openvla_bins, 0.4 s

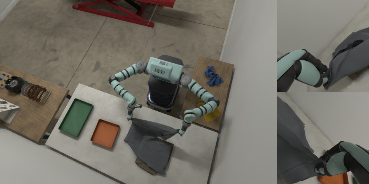R -68 243 1432, 5 48 88, -39 82 -43, 0, tips 13 32 105, 18 43 105, 3 41 105. L 333 328 1252, 4 48 88, 38 -82 43, 0, tips 15 -29 105, 18 -42 106, 3 -38 105. Base. Camera 1580, -10 -36 -93

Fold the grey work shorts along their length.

123 138 119 125 127 129 0 128 128 128 128 128 128 128 128 128 119 143 116 125 128 129 0 128 128 128 128 128 128 128 128 128 128 128 128
